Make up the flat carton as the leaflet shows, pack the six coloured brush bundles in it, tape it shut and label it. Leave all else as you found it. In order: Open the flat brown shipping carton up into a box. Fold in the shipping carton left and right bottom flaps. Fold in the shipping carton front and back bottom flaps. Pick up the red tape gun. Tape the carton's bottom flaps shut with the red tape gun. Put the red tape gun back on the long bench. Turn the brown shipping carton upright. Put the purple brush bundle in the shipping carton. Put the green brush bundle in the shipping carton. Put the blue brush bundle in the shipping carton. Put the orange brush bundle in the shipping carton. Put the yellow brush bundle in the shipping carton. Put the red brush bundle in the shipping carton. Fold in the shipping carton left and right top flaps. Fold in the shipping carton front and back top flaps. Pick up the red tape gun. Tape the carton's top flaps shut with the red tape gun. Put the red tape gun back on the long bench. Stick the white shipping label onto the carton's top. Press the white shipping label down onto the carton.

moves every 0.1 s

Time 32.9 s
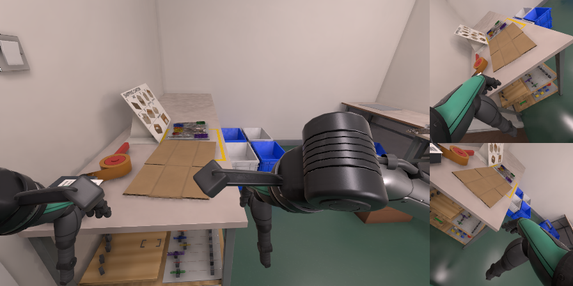C525 R520565306500600500490500600096t515488623i521606624m504606625r487607622l472604602e601552282 L448570302500600500510500401096t515512623i521394624m504394625r487393622l472396602e394577246 E494512

hold
R500498500 L500498500
R500493499e498498499 L500493499e501494498
R500487499e497494496 L500487499e501487496
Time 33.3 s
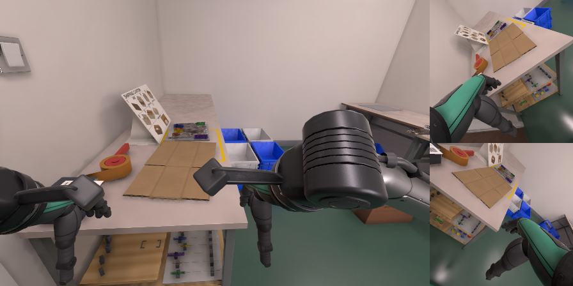C525 R520565307500600500490500600096t515488623i521606624m504606625r487607622l472604602e600553282 L448570302500600500510500401096t515512623i521394624m504394625r487393622l472396602e394578247 E494512

R500481498501500500500e498488493 L500481499501500500500e501480493
R500478498e498484492 L500478498e501477492
R500474499e497480493 L500474499e502473494
R500472500e497479493 L500472500e502472496
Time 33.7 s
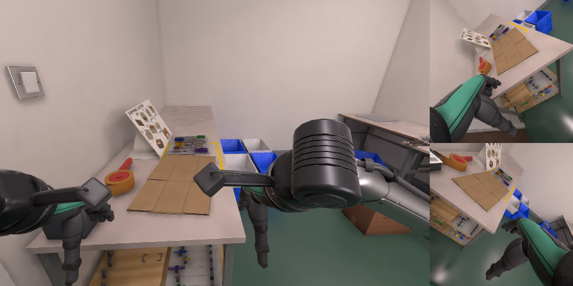C522 R520566312500600501490499599096t515488623i521606624m504606625r487607622l472604602e598558285 L447571308500600501510501401096t515512623i521394624m504394625r487393622l472396602e394580250 E494512

R500474500e498479493 L500474500e502474496
R500477500e499480493 L501477500e502476494
R500479500e499480492 L500479500e501477493
R500478500e499480493 L500478500e501476493
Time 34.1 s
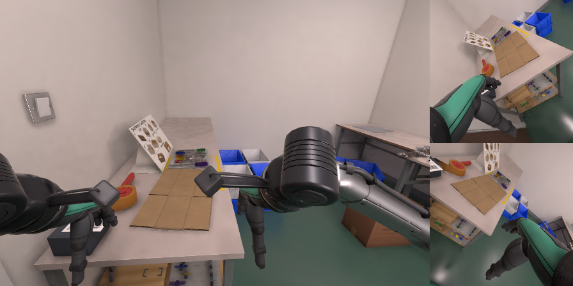C519 R519567317500600501490499599096t515488623i521606624m504606625r487607622l472604602e597561288 L446572313500600500510500401096t515512623i521394624m504394625r487393622l472396602e395581253 E494512

R500478500e499479493 L500477500e501476494
R500478500e499479493 L500478500e501476495
R500479500e500480494 L500479500e501477494
R500479500e499480494 L500479500e501478495
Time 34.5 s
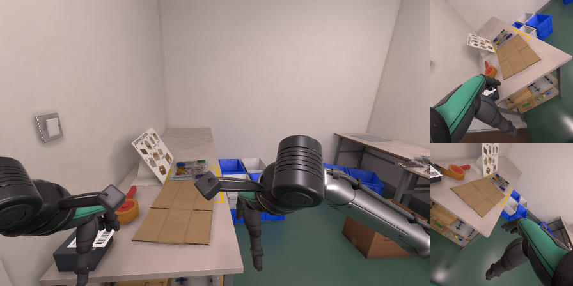C517 R519569322500600501490499599096t515488623i521606624m504606625r487607622l472604602e596563290 L446574317500600500510500401096t515512623i521394624m504394625r487393622l472396602e395582255 E494512

R500478500e499480495 L500478500e502478496
R500479500e499481495 L500480500e501478495
R500480500e499482495 L500480500e501478495
R500479500e498482495 L500479500e502478496
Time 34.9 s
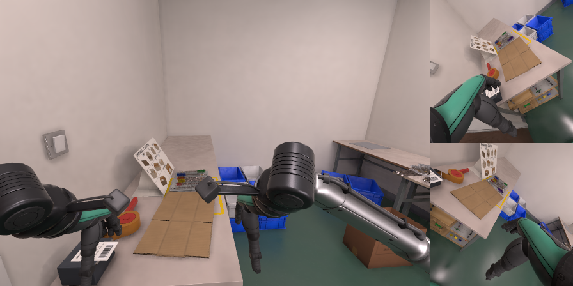C515 R518571325500600501490499599096t515488623i521606624m504606625r487607622l472604602e595565291 L446575321500600500510500401096t515512623i521394624m504394625r487393622l472396602e395582257 E494512

R500478500e498481496 L500477500e502477497
R500480500e499481496 L500479500e501478496
R500480500e498482496 L500480500e501479497
R500480500e498483496 L500481500e502480497
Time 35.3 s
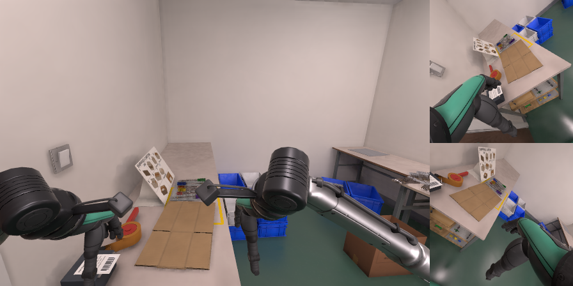C514 R518572328500600501490499599096t515488623i521606624m504606625r487607622l472604602e594567292 L445576324500600501510501401096t515512623i521394624m504394625r487393622l472396602e396583258 E494512

R500481501e497484496 L500481500e502480497
R500483501e498485496 L500483500e501480496
R500487500e498488495 L500487500e501483494
R500493500499500500500 L500493500
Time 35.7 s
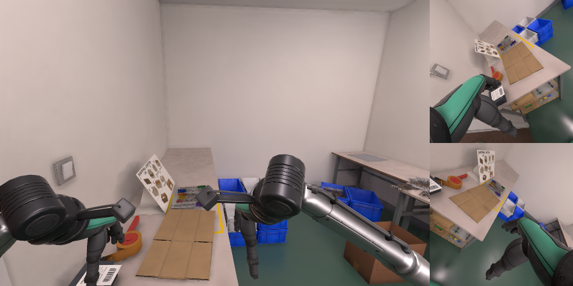C513 R518574330500600500490500599096t515488623i521606624m504606625r487607622l472604602e593570292 L445579326500600500510500401096t515512623i521394624m504394625r487393622l472396602e396584259 E494512

L500498500499500500500
hold
hold
hold
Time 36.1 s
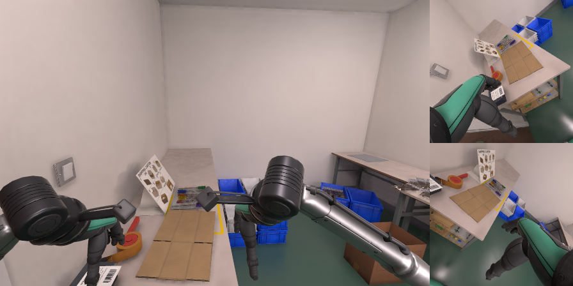C513 R518575330500600499490501599096t515488623i521606624m504606625r487607622l472604602e593570292 L445579326500600499510499401096t515512623i521394624m504394625r487393622l472396602e396584258 E494512

R500498499
B500499501
B501495503
B502489506
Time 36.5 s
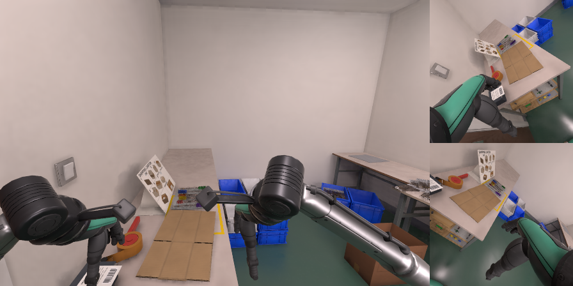C513 R518574330500600500490500599096t515488623i521606624m504606625r487607622l472604602e593570292 L445579326500600500510500401096t515512623i521394624m504394625r487393622l472396602e397584259 E494512

B503482510
B504476514
B506470518
B507463521
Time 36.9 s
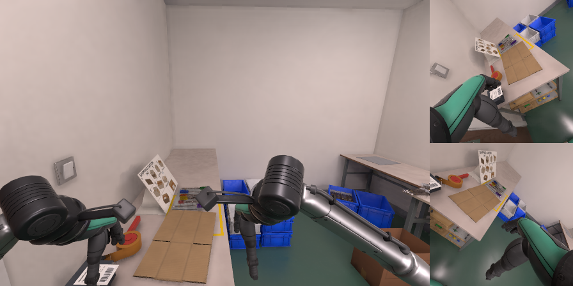C513 R518574330500600500490500599096t515488623i521606624m504606625r487607622l472604602e591570291 L445579326500600500510500401096t515512623i521394624m504394625r487393622l472396602e395584259 E494512

B508457525
L502499501 B509452528
B510448531
B511444533
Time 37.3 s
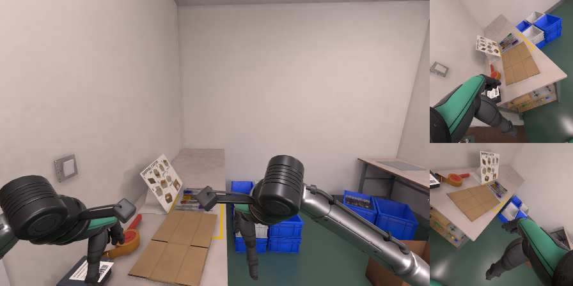C513 R518574330500600500490500599096t515488623i521606624m504606625r487607622l472604602e591569291 L445579326500600500510500401096t515512623i521394624m504394625r487393622l472396602e394584259 E494512

B512440535
B512436537
B513433539
B514432540
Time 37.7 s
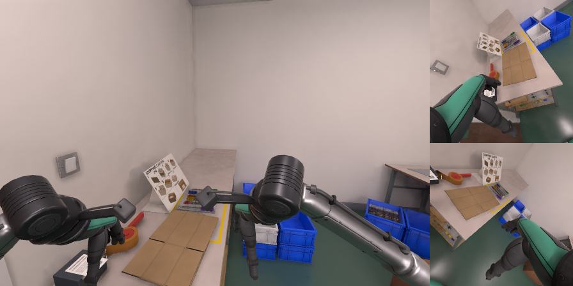C513 R518574330500600500490500599096t515488623i521606624m504606625r487607622l472604602e590570290 L445579326500600500510500401096t515512623i521394624m504394625r487393622l472396602e393584260 E494512

B514431540
B514430541
B514430541
B514431541
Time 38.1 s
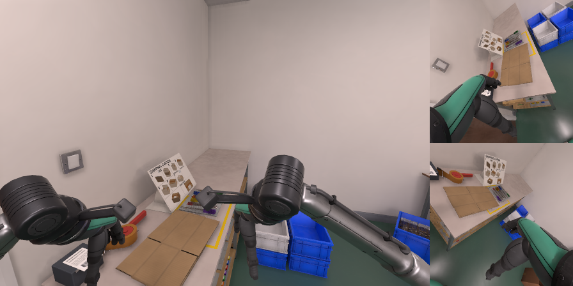C513 R518574330500600500490500599096t515488623i521606624m504606625r487607622l472604602e590569290 L445579326500600500510500401096t515512623i521394624m504394625r487393622l472396602e393584259 E494512

B514432540
B513434538
B512437537
B512440535
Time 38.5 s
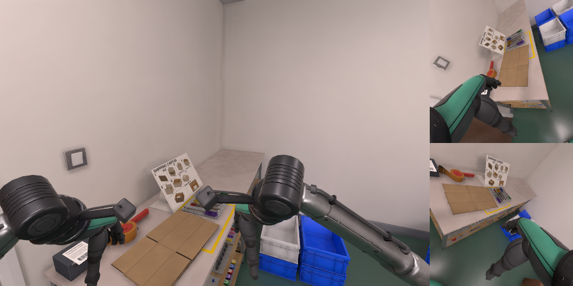C513 R518574330500600500490500599096t515488623i521606624m504606625r487607622l472604602e590569290 L445579326500600500510500401096t515512623i521394624m504394625r487393622l472396602e393584259 E494512

B511443533
B510448530
B509453527
B508459524
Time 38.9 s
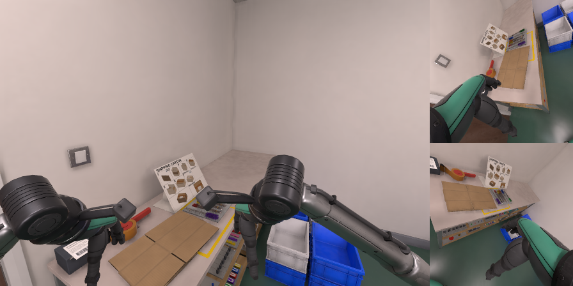C513 R518574330500600500490500599096t515488623i521606624m504606625r487607622l472604602e590569291 L445579326500600500510500401096t515512623i521394624m504394625r487393622l472396602e394584259 E494512

B506464521
B505470518
B504476514
B503484510
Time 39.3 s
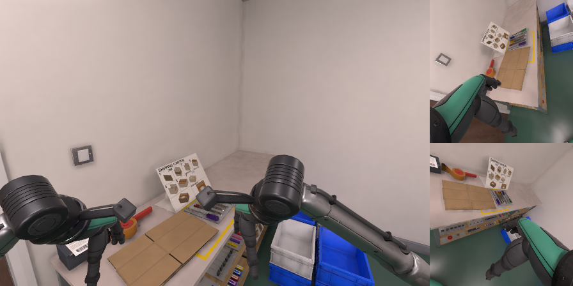C513 R518574330500600500490500599096t515488623i521606624m504606625r487607622l472604602e591569292 L445579326500600500510500401096t515512623i521394624m504394625r487393622l472396602e395584259 E494512

B502490506
hold
hold
hold
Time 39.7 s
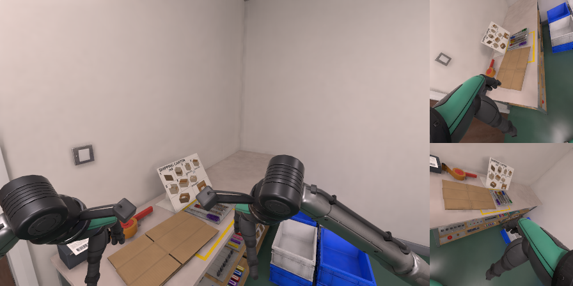C513 R518574330500600500490500599096t515488623i521606624m504606625r487607622l472604602e593569292 L445579326500600500510500401096t515512623i521394624m504394625r487393622l472396602e396584259 E494512

hold
hold
hold
hold
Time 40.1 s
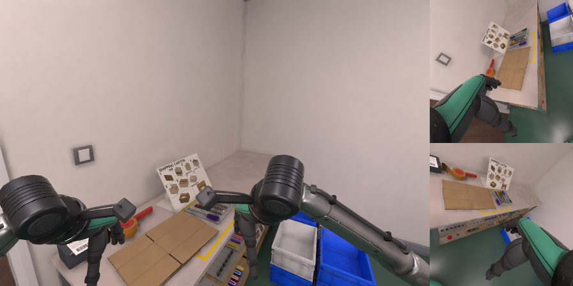C513 R518574330500600500490500599096t515488623i521606624m504606625r487607622l472604602e592569292 L445579326500600500510500401096t515512623i521394624m504394625r487393622l472396602e396584259 E494512

hold
hold
B501498502
B504494505
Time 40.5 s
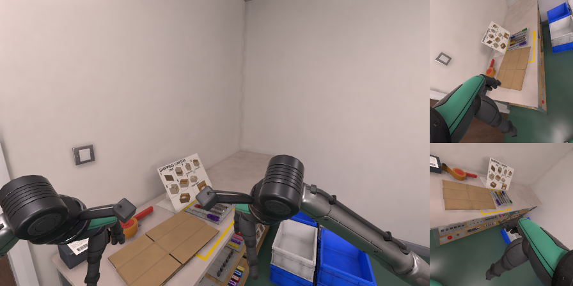C513 R518574330500600500490500599096t515488623i521606624m504606625r487607622l472604602e593570292 L445579326500600500510500401096t515512623i521394624m504394625r487393622l472396602e397584259 E494512

B508489510
B511483515
B515477521
B519472525
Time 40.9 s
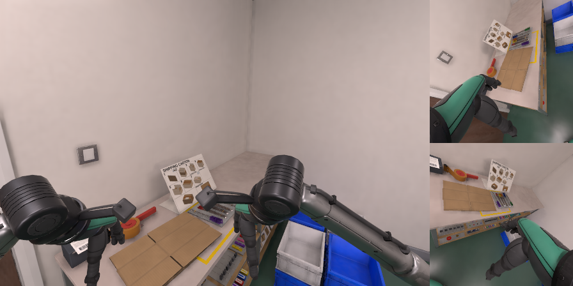C513 R518574330500600500490500599096t515488623i521606624m504606625r487607622l472604602e592570291 L445579326500600500510500401096t515512623i521394624m504394625r487393622l472396602e396584259 E494512

B523467530
B525462534
B529458538
B532455542
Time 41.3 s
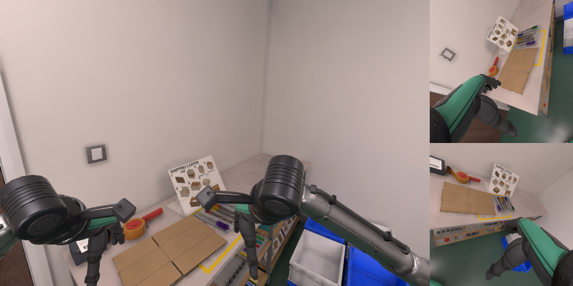C513 R518574330500600500490500599096t515488623i521606624m504606625r487607622l472604602e592570290 L445579326500600500510500401096t515512623i521394624m504394625r487393622l472396602e395584259 E494512

B535451546
B537447549
B539444551
B541443553
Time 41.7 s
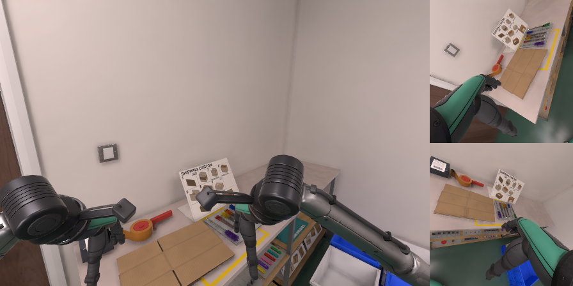C513 R518574330500600500490500599096t515488623i521606624m504606625r487607622l472604602e591569289 L445579326500600500510500401096t515512623i521394624m504394625r487393622l472396602e394584259 E494512

B542441555
B544439556
B544438557
B545438558
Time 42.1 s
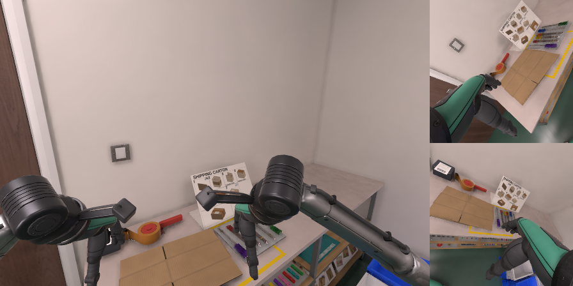C513 R518574330500600500490500599096t515488623i521606624m504606625r487607622l472604602e591569288 L445579326500600500510500401096t515512623i521394624m504394625r487393622l472396602e394584259 E494512

B544438558
B544438557
B543440556
B543441555
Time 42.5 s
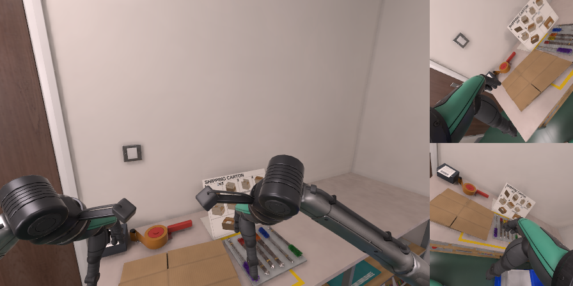C513 R518574330500600500490500599096t515488623i521606624m504606625r487607622l472604602e590569288 L445579326500600500510500401096t515512623i521394624m504394625r487393622l472396602e394584259 E494512

B541443552
B538445550
B536449547
B534452545
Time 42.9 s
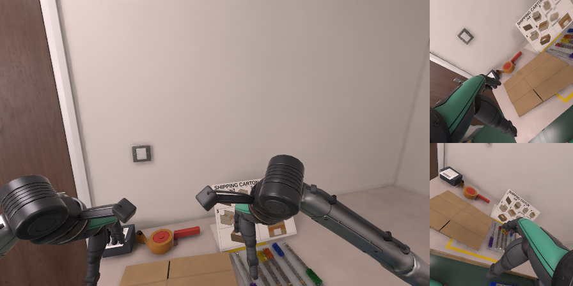C513 R518574330500600500490500599096t515488623i521606624m504606625r487607622l472604602e591569289 L445579326500600500510500401096t515512623i521394624m504394625r487393622l472396602e394584258 E494512

B531456541
B527460537
B525464532
B521469528
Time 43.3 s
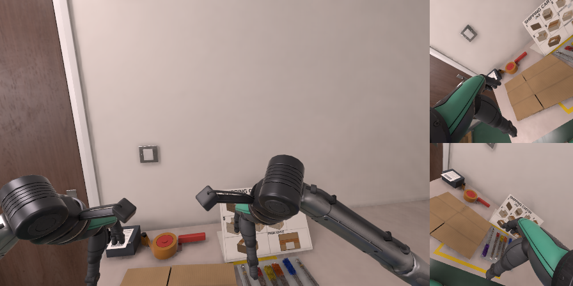C513 R518574330500600500490500599096t515488623i521606624m504606625r487607622l472604602e591569290 L445579326500600500510500401096t515512623i521394624m504394625r487393622l472396602e395584258 E494512

B518474524
B514479519
B510484514
B506491509
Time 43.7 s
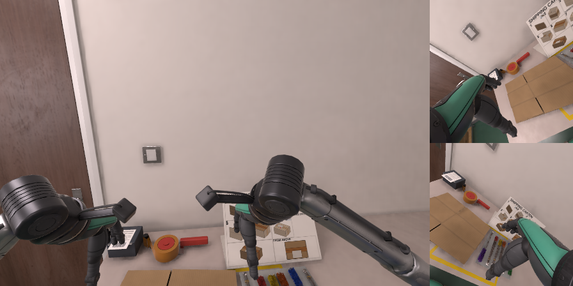C513 R518574330500600499490501599096t515488623i521606624m504606625r487607622l472604602e592569291 L445579326500600499510499401096t515512623i521394624m504394625r487393622l472396602e395583258 E494512

hold
hold
hold
hold
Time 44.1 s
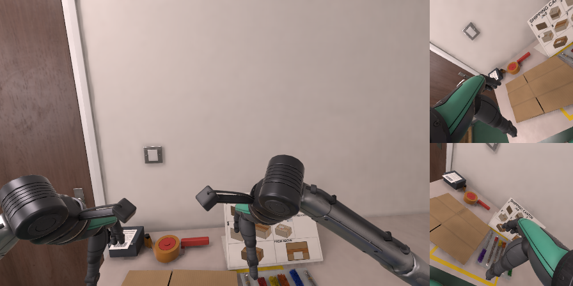C513 R518574330500600500490500599096t515488623i521606624m504606625r487607622l472604602e593570293 L445579326500600500510500401096t515512623i521394624m504394625r487393622l472396602e397584259 E494512

hold
hold
hold
hold
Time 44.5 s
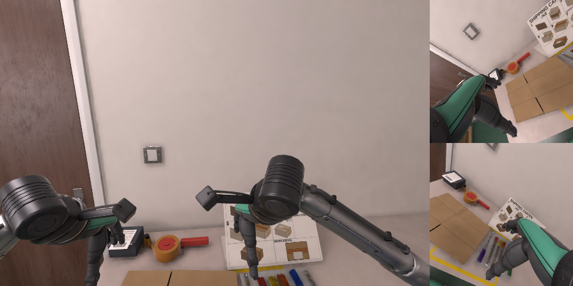C513 R518574330500600500490500599096t515488623i521606624m504606625r487607622l472604602e592569292 L445579326500600500510500401096t515512623i521394624m504394625r487393622l472396602e396584259 E494512

hold
E501509
E506533
E511566
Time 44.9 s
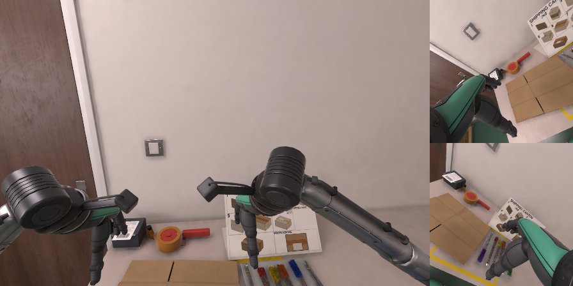C517 R519573330500600500491500600096t515488623i521606624m504606625r487607622l472604602e593568291 L446577326500600500509500400096t515512623i521394624m504394625r487393622l472396602e397582260 E495516

E516595
E518608
E517600
E512571
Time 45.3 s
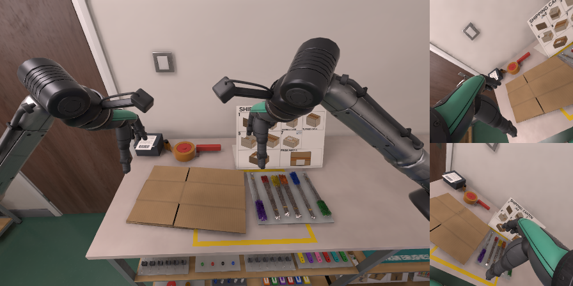C541 R526563332500600500498500600096t515488623i521606624m504606625r487607622l472604602e598558288 L454568333500600500502500400096t515512623i521394624m504394625r487393622l472396602e399572270 E499540

hold
hold
hold
hold
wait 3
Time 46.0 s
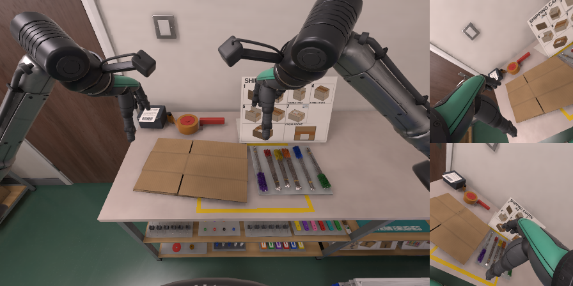C546 R528561332500600500500500600096t515488623i521606624m504606625r487607622l472604602e599556287 L455566335500600500500500400096t515512623i521394624m504394625r487393622l472396602e400570273 E500545

hold
B501501500
hold
B502502500
B503503500
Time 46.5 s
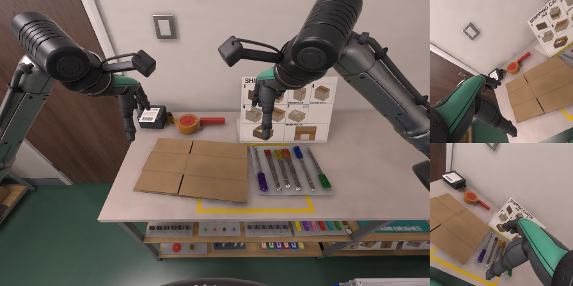C546 R528561332500600500500500600096t515488623i521606624m504606625r487607622l472604602e599556287 L455566335500600500500500400096t515512623i521394624m504394625r487393622l472396602e400570273 E500545

B504504500
B504504500
B505504500
B506505501
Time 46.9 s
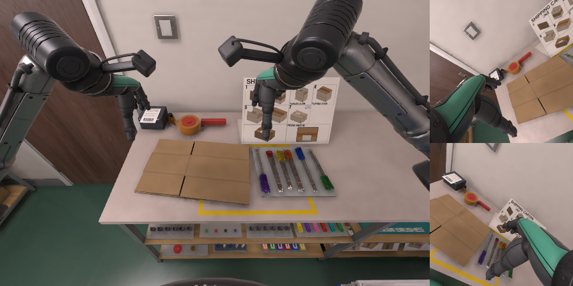C546 R528561332500600500500500600096t515488623i521606624m504606625r487607622l472604602e599556287 L455566335500600500500500400096t515512623i521394624m504394625r487393622l472396602e400570273 E500545

B506506501
B506506500
B506506500
B507507500
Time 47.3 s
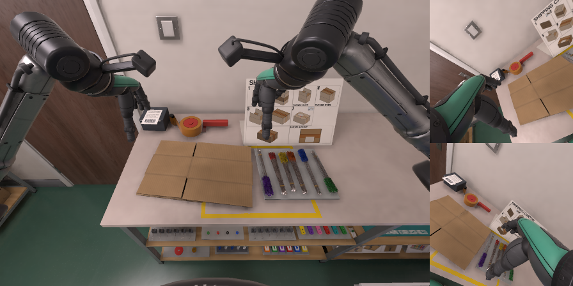C546 R528561332500600500500500600096t515488623i521606624m504606625r487607622l472604602e599556287 L455566335500600500500500400096t515512623i521394624m504394625r487393622l472396602e400570273 E500545

B508507500
B508507500
B508508501
B508508501
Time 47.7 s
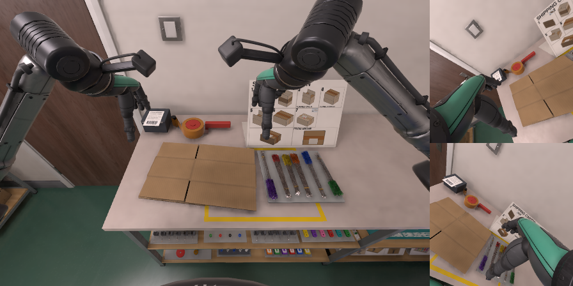C546 R528561332500600500500500600096t515488623i521606624m504606625r487607622l472604602e598556287 L455566335500600500500500400096t515512623i521394624m504394625r487393622l472396602e400570273 E500545

B508508500
B508508500
B508508500
B508507501
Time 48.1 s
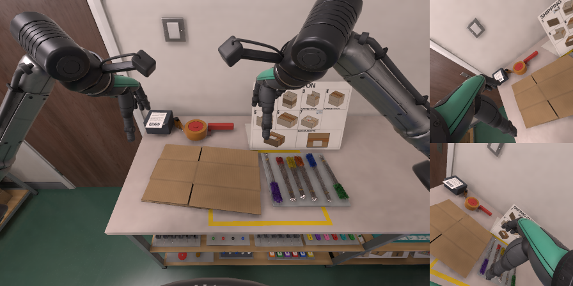C546 R528561332500600500500500600096t515488623i521606624m504606625r487607622l472604602e599556287 L455566335500600500500500400096t515512623i521394624m504394625r487393622l472396602e400570273 E500545

B508507501
B508507500
B507507500
B507507500
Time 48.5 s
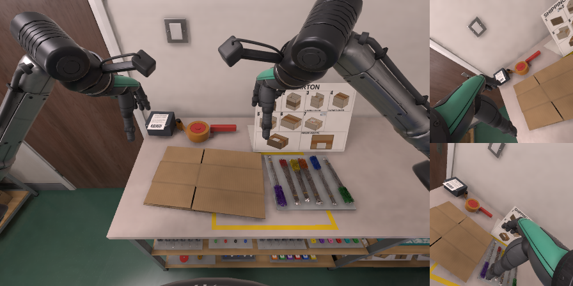C546 R528561332500600500500500600096t515488623i521606624m504606625r487607622l472604602e599556287 L455566335500600500500500400096t515512623i521394624m504394625r487393622l472396602e400570273 E500545

B506507501
B506506500
B505505500
B505504500
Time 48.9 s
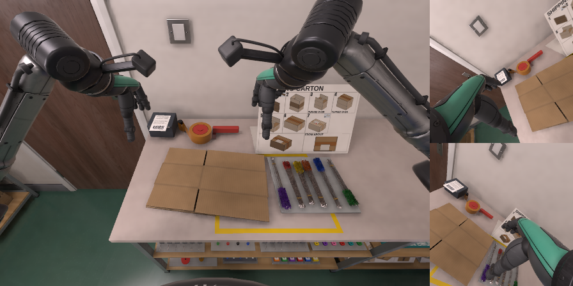C546 R528561332500600500500500600096t515488623i521606624m504606625r487607622l472604602e599556287 L455566335500600500500500400096t515512623i521394624m504394625r487393622l472396602e400570273 E500545

B504504501
B504504500
B503503500
B503502500
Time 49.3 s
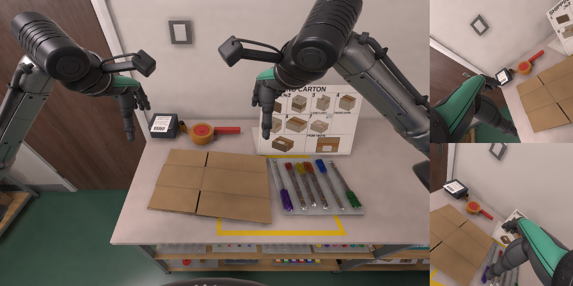C546 R528561332500600500500500600096t515488623i521606624m504606625r487607622l472604602e599556287 L455566335500600500500500400096t515512623i521394624m504394625r487393622l472396602e400570273 E500545

hold
B501501500
hold
hold
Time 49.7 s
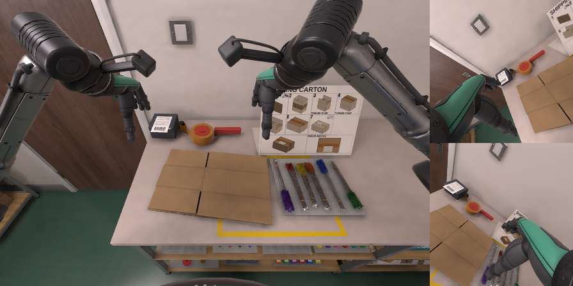C546 R528561332500600500500500600096t515488623i521606624m504606625r487607622l472604602e598556287 L455566335500600500500500400096t515512623i521394624m504394625r487393622l472396602e400570273 E500545

hold
hold
hold
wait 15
R500501500 L500501500
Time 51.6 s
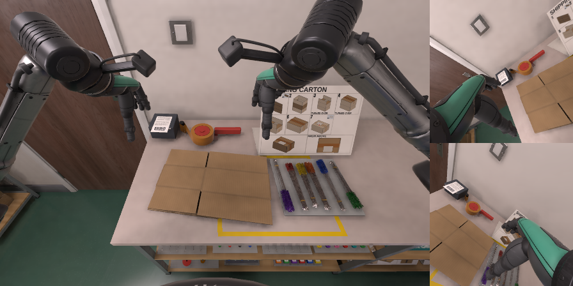C546 R528561332500600500500500600096t515488623i521606624m504606625r487607622l472604602e599556287 L455566335500600500500500400096t515512623i521394624m504394625r487393622l472396602e400570273 E500545

R500507500e496513501 L500507500e501509501
R500516500e493526502 L500516500e502519502
R500525500e492536503 L500524500e503527502
R500527501e493536502 L500527501e502529501
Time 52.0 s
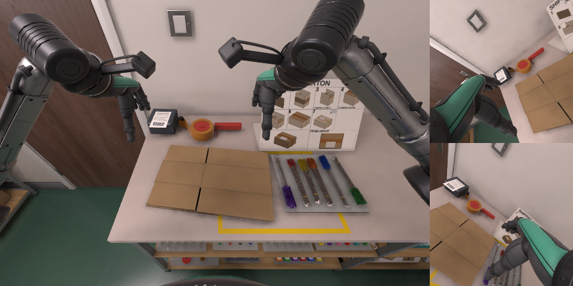C547 R528562331500600500500500600096t515488623i521606624m504606625r487607622l472604602e597559286 L455567334500600500500500400096t515512623i521394624m504394625r487393622l472396602e400570272 E500545

R500526501e494533502 L500526501e501527501
R500523500e497528503 L500524500e501525502
R500520499e499523505 L500520500e502524504
R500520499e501520505 L500520499e502525505
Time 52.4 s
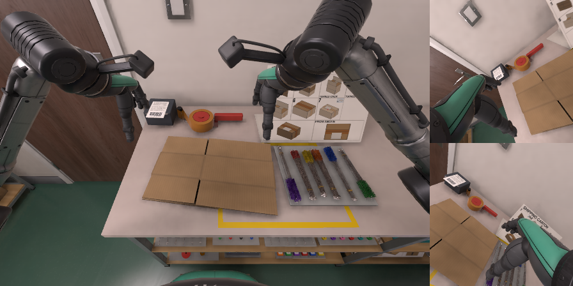C548 R528562329500600500500500600096t515488623i521606624m504606625r487607622l472604602e596561285 L455567332500600500501500400096t515512623i521394624m504394625r487393622l472396602e401571270 E500545

R500521500e503519505 L500521500e502525505
R500520500e503518506 L500520500e502525506
R500514500e501516509 L500514500e503523510
R500506499 L500505499
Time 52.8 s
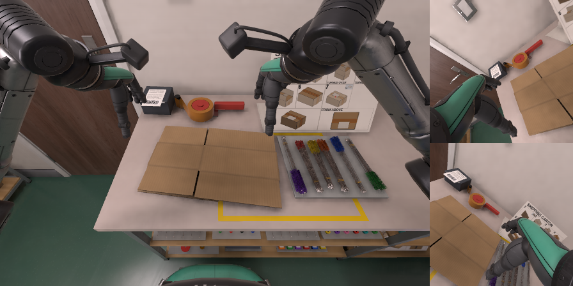C550 R528559326500600500500500600096t515488623i521606624m504606625r487607622l472604602e597558284 L455564328500600500500500400096t515512623i521394624m504394625r487393622l472396602e402571269 E500545

hold
hold
hold
hold
